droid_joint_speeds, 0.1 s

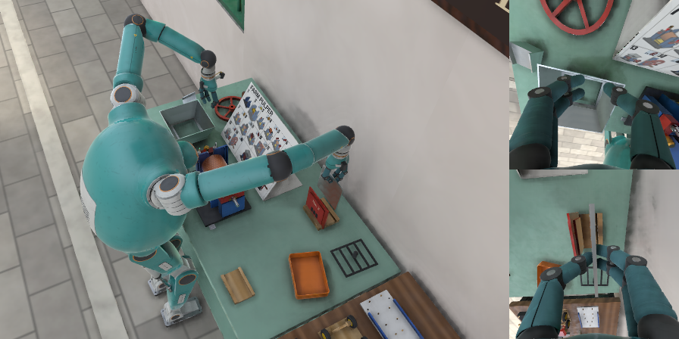R joints 117 48 -121 50 132 -76 15, 625 -285 218, 0 0 -100, 100 -1 0, 0, tips 0 -8 145, 12 8 146, -12 7 146. L joints 120 90 -118 117 -77 66 -37, 403 342 170, 0 0 -100, 19 -98 0, 26, tips 0 22 145, 12 -21 146, -12 -22 147. Torso joints 469. Base. Camera -180 -1081 1581, 32 55 -77, 89 -46 4

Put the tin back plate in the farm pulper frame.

[0.51, 0.16, 0.05, 0.22, 0.00, -0.40, 0.18, 1.00, 0.000, 0.000, 0.000, 0.000, 0.000, 0.000, 0.000, 0.000, 0.000, 0.02, 0.02, 0.00, 0.02, -0.01, 0.01, 0.01, 0.79, 0.000, 0.000, 0.000, 0.000, 0.000, 0.000, 0.000, 0.000, 0.000, -0.002, 0.000, 0.000, 0.00]
